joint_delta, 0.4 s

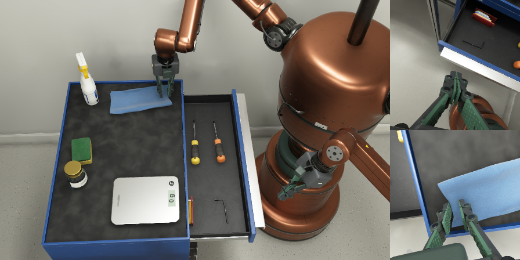R joints 19 117 -20 127 106 -68 -20, 438 -498 122, 3 -3 -100, 80 -60 4, 20. L joints 62 59 -39 144 72 -94 54, 514 115 163, 35 -25 -90, -57 -82 0, 0. Torso joints 304. Camera 1183 295 1369, -45 -38 -81, -67 74 2

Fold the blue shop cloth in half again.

R496488502492488495499492 L501499500499501499500500
